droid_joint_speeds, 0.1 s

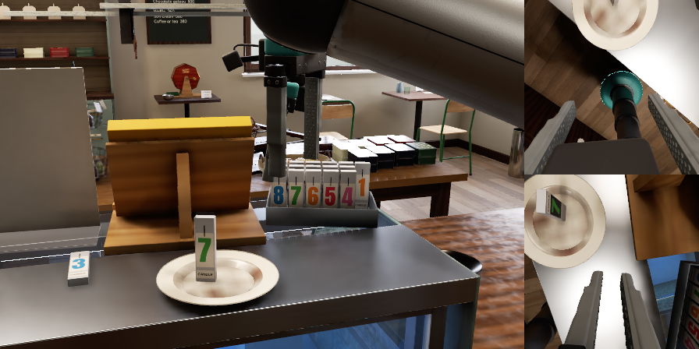R joints 99 29 -88 80 -87 89 27, 505 -87 141, 15 7 -99, 42 -91 0, 19. L joints 111 27 -90 93 -70 98 -112, 397 49 205, 0 0 -100, 0 -100 0, 80. Torso joints 533. Camera 128 611 360, 47 -84 -27, -87 -49 0

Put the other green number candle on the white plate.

[-0.05, 0.48, 0.03, -0.03, -0.03, 0.00, -0.51, 0.76, 0.00, 0.01, 0.00, 0.00, 0.00, 0.00, 0.00, 0.00, 0.000]
